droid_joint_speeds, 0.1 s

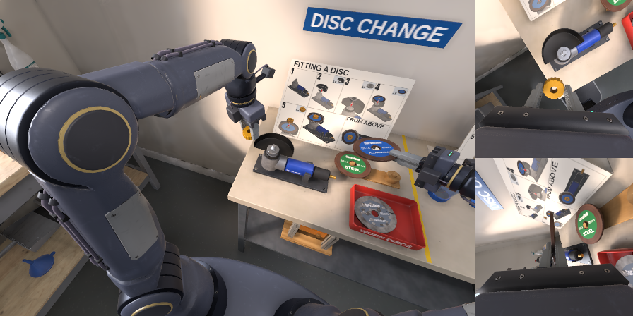R joints 42 27 11 90 59 66 -31, 544 -314 167, 57 77 -29, -18 -23 -96, 6. L joints -53 22 -42 89 1 68 153, 474 111 217, 17 -14 -98, -63 -77 0, 43. Torso joints 464. Camera 46 20 623, 61 18 -77, 29 -96 0

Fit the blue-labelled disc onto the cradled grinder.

[-0.14, -0.16, 0.23, 0.68, 0.49, -0.43, -0.47, 1.00, 0.00, 0.01, 0.00, 0.00, 0.00, 0.00, 0.00, 0.71, 0.000]
